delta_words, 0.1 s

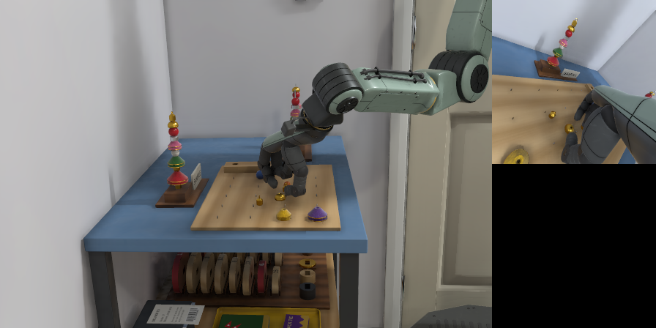R 57 371 1033, -4 100 6, -56 -7 83, 16, tips 22 31 129, 23 81 131, 8 53 89, -13 48 80. Base. Camera 1155, -1 29 96, 100 4 0

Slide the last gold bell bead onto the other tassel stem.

R left 2 down 9 away 2 tipaway 0 open 1t500499500i500500500m500500500r500500499 B500500500
